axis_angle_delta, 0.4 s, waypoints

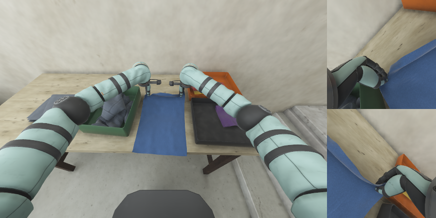R 663 -109 859, -17 2 -99, 98 -11 -17, 0, tips 13 35 103, 18 45 105, 3 44 104. L 666 92 864, -17 -2 -98, -98 -11 17, 0, tips 13 -35 103, 17 -47 105, 3 -48 104. Base. Head 0 40. Camera 168 0 1322, 64 0 -77, 0 -100 0

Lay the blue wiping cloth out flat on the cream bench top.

right position: 2.4 -0.1 -1.9; rotation: 0.15 0.91 -0.37 3.6; gripper: 0.0; thumb: 0.1 0.8 -0.3; index: 0.0 -0.6 -0.2; middle: 0.0 -0.2 -0.1
left position: 2.4 0.1 -2.0; rotation: -0.14 0.91 0.39 3.8; thumb: 0.1 -0.8 -0.3; index: -0.1 0.5 -0.2; middle: 0.0 0.1 -0.1
base: 0.0 0.0 0.0
